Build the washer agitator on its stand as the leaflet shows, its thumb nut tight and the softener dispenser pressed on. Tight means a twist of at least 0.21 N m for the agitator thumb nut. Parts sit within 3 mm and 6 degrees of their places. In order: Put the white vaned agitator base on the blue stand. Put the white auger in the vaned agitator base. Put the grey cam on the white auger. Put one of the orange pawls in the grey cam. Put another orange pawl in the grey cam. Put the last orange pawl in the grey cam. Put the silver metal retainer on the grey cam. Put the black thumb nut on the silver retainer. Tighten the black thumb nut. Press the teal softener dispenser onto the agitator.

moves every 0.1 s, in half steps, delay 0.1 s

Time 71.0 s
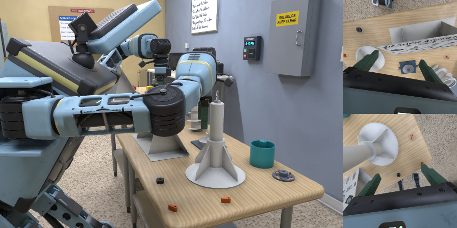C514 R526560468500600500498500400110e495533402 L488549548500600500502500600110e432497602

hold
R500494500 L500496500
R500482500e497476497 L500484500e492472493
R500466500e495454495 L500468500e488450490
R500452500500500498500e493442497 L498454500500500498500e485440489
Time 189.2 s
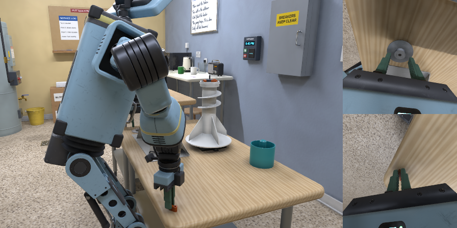C514 R497619436500600500546500589008e483504389 L447614645506598484594500535048e387508665

R500482500
R502470500e481478496
R504456501
R520446506498498500500
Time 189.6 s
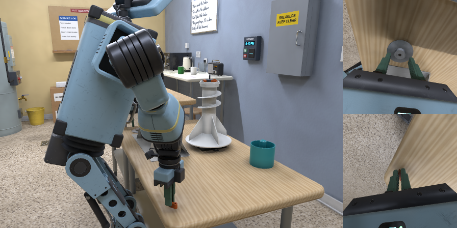C514 R497615436500600500546500589008e480502388 L447614645506598484594500535048e387508665

R539440510500496500500 L500500500
R558440512500492500500
R570442513500490500500
R575440522500490500500
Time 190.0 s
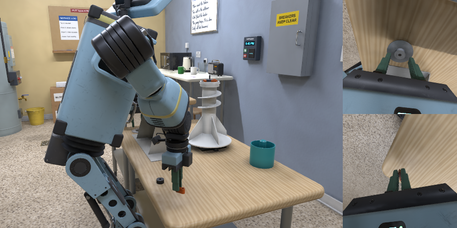C514 R505603437500600500544500590008e475497388 L447614645506598484594500535048e387508665

R572436529500490500500
R562434540500490500500
R552436548500490500500
R542438558500490500500
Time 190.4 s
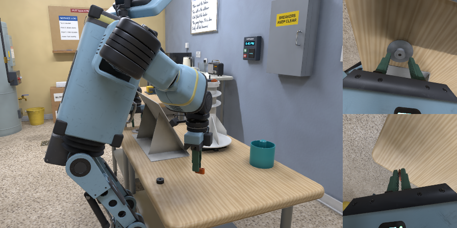C514 R521587445500600500536500593008e482499389 L447614645506599484594500535048e387508665

R535438566500490500500
R526438572500490500500
R521440575500492500500
R519440576500492500500
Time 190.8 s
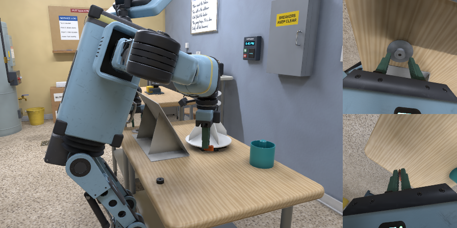C514 R528575457500600500529500596008e492503391 L447614645506599484594500535048e387508665

R519438576500490500500
R521438575500490500500
R521438575500490502500
R520440573500492502500
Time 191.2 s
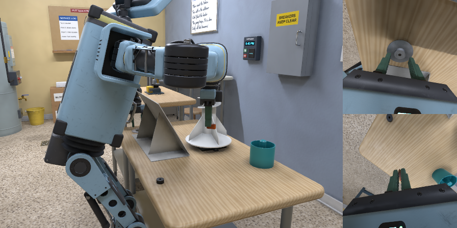C514 R532561474500600500523500597008e510507400 L447614645506599484594500535048e387508665

R518442572500492500500
R516442574500490500500e573484570
R517438576500490500500 Le500498502
R519438578500490500500
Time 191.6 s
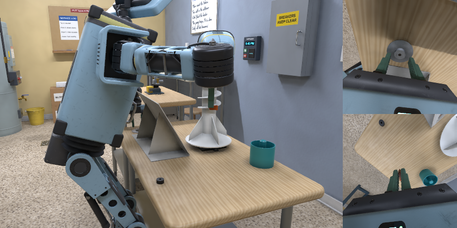C514 R536548490500600500516500599008e527506415 L447614645506599484594500535048e387509665

R519440578502492500500
R515450579500492500500e547468582
R514448583500490500500e541454583
R511452588500490500500e531444585 Le500498500
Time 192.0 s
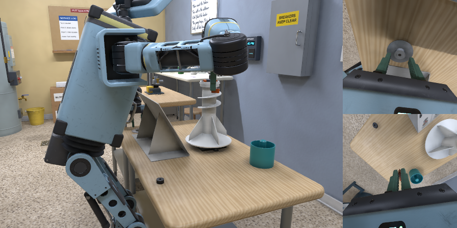C514 R540536507500600500509500600008e539500432 L447614645506599484594500535048e387508665

R510454590502490500500e523446585
R508462592502490498500 Le505496503
R506474593500490500500e512462592
R505474595502492500500e503454587
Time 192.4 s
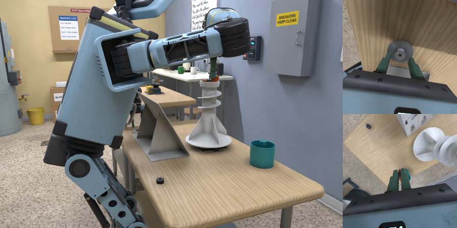C514 R542526526499600499502501600008e545489452 L446615645506599484594500535048e387509665

R500488594502492500500
R498490591502492498500
R495492587502492500500
R494498583500494500500
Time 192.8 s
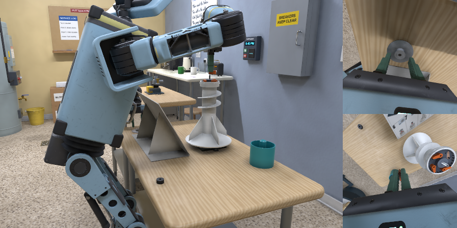C514 R542522547500600500495500600008e545482471 L447614645506598484594500535048e388508665

R493502579500494500500
R494502573502494500500
R495500571502494500500
R496500566502494500500
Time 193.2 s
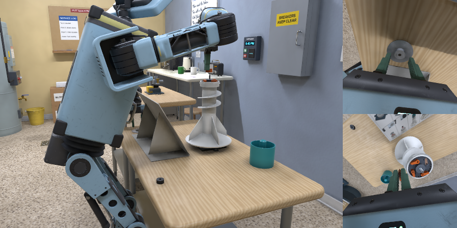C514 R541522564500600500490500600008e543482488 L447614645506599484594500535048e388508665

R495502562500494500500
R496502556500496498500
R497504550502496498500
R499508541502496500500
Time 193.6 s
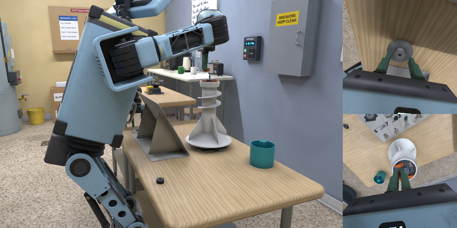C514 R540522578500600499486501599008e538482502 L447614645506599484594500535048e388508665

R499516533500496500500
R499524523
R498530511
R500528502
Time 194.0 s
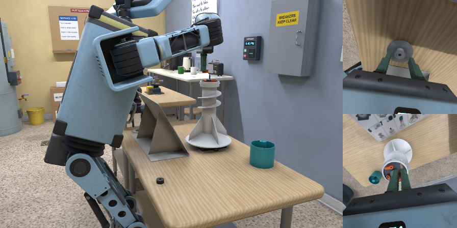C514 R540525585500600499484501599008e535483509 L447614645506598484594500535048e388508665

R502522500
R500518500
R500516500
R500512500
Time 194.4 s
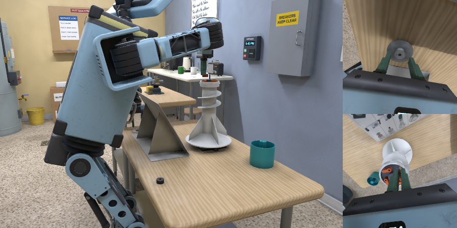C514 R540530585500600500484500599008e536486509 L447614645506598484594500535048e388508665

R500506500
hold
hold
R500502500
R502502500
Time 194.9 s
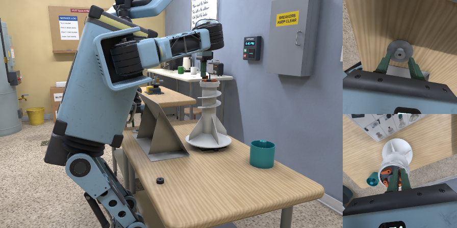C514 R540532585500600500484500599008e536487509 L447614645506598484594500535048e388508665

R502502500
R502504500
R502504502
R500504502
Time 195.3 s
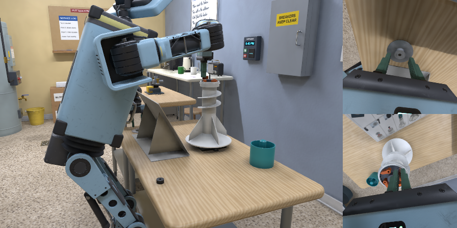C514 R540533585500600500484500599008e536487509 L447614645506598484594500535048e388508665

R500506500
R500506500
R500504500
R500504500
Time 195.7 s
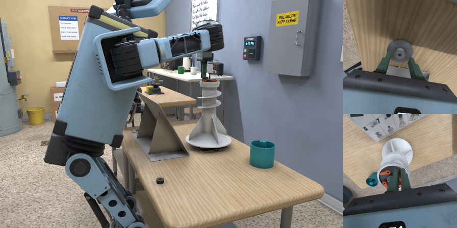C514 R540534585500600500484500599008e537488509 L447614645506598484594500535048e388508665

R500504500
R500502498
hold
R500500500
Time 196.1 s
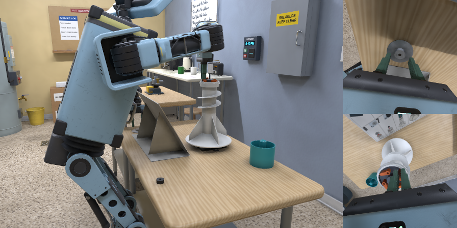C514 R540535585500600500484500599008e537488509 L447614645506598484594500535048e388508665

hold
hold
R500502500
hold
R500504500
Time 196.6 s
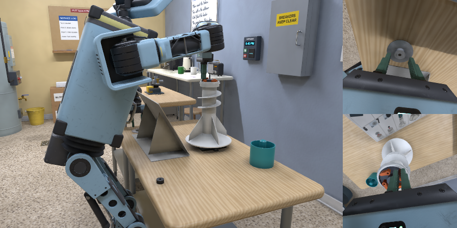C514 R540535585500600500484500599008e537488509 L447614645506598484594500535048e388508665

R500506502
R502506502
R502506500
R500504500
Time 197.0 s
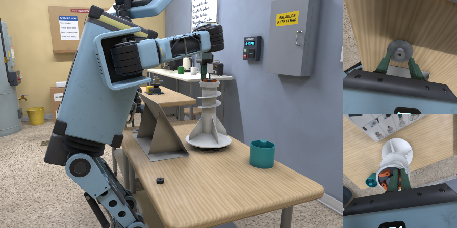C514 R540536586500600500484500599008e537489509 L447614645506598484594500535048e388508665

hold
hold
R500500500500500500514
R500500500500500500506
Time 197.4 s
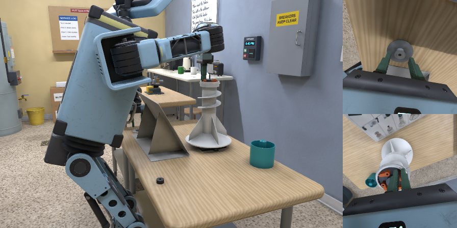C514 R540536586500600500484500599008e537489509 L447614645506598484594500535048e388508665

hold
hold
hold
hold
R500494500
